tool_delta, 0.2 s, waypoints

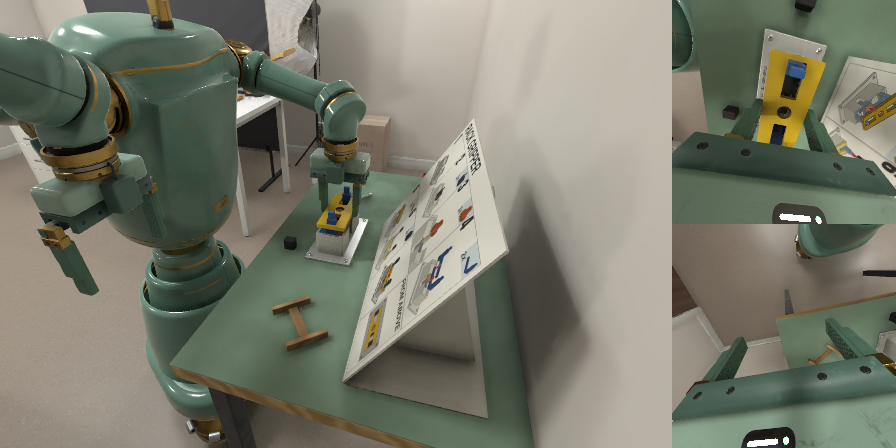R -279 281 361, 0 100 0, 29 0 96, 110. L 6 372 635, 0 100 0, 96 0 -30, 57. Base. Camera 1254, 0 55 84, 100 1 0

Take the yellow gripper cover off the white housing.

R500500500 L500500499500500500490 B500500500
